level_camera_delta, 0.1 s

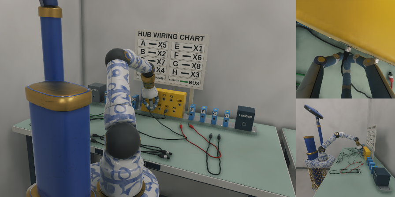R 45 482 1321, 13 94 30, 91 1 -42, 6, tips 0 -14 147, 6 9 144, -5 7 143. Base. Camera 545, 2 31 95, 100 -6 0

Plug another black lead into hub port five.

R505499508501500500511t500526484i479482481m521484481 B500500500
